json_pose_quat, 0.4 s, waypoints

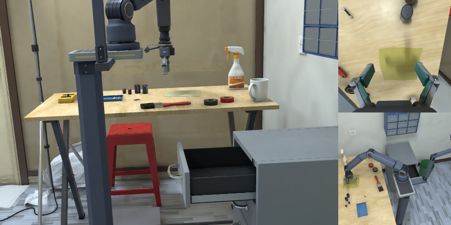R 290 497 828, 0 0 -100, 15 99 0, 96. Camera 206 -1477 1090, 5 97 -23, 100 -6 -4
{"arm": {"position": [0.290, 0.497, 0.828], "rotation": [0.001, -0.077, -0.997, 0.000], "gripper": 0.096}}

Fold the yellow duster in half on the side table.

{"arm": {"position": [0.308, 0.480, 0.815], "rotation": [0.002, -0.076, -0.997, 0.000], "gripper": 0.062}}
